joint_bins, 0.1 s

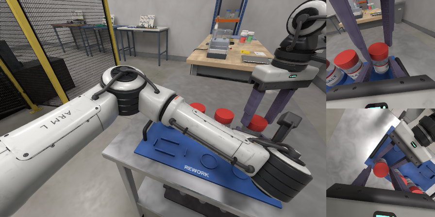R joints 117 22 -107 71 -65 93 19, 535 -143 120, -1 -1 -100, -45 89 0, 68. L joints 96 -7 -103 97 33 -86 103, 534 -140 58, 86 -14 -49, -17 -99 0, 57. Torso joints 205. Base. Camera 152 29 389, 76 27 -60, 34 -94 0

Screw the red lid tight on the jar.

127 128 129 129 127 128 101 135 128 128 128 128 128 128 128 94 129 128 128 128
